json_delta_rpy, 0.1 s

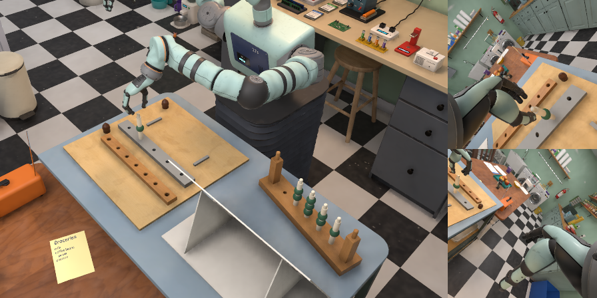R 411 -376 292, 0 0 -100, 100 0 0, 81, tips 13 -10 103, 18 89 104, 3 90 105. L 602 -13 152, 0 0 -100, -100 9 0, 30, tips 12 -18 105, 18 -61 106, 3 -60 105. Base. Camera 1132 942 993, -50 -53 -69, -75 66 4

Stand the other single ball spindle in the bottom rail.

{"left": {"position": {"x": -0.2, "y": -0.1, "z": -0.7}, "grip": 0.38}}
